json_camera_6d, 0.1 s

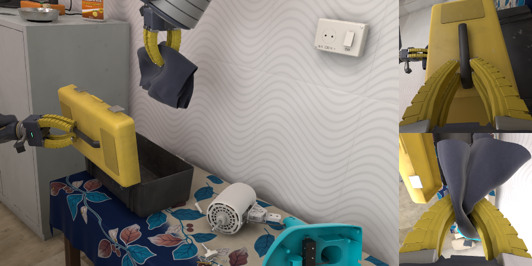R -107 -203 1134, -3 88 47, 85 -22 47, 6. L -392 -2 1220, 98 4 -17, 4 88 46, 18. Camera 695, 8 -93 -37
{"right": {"position": [-0.107, -0.203, 1.134], "rotation": [-0.518, -0.415, 0.748, 0.855, -0.219, 0.471], "gripper": 0.006}, "left": {"position": [-0.392, -0.002, 1.220], "rotation": [-0.169, 0.464, -0.869, 0.042, 0.885, 0.464], "gripper": 0.018}}

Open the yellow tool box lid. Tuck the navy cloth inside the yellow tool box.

{"right": {"position": [-0.138, -0.221, 1.169], "rotation": [-0.620, -0.387, 0.683, 0.785, -0.284, 0.551], "gripper": 0.004}, "left": {"position": [-0.392, -0.001, 1.221], "rotation": [-0.169, 0.469, -0.867, 0.049, 0.882, 0.468], "gripper": 0.000}}
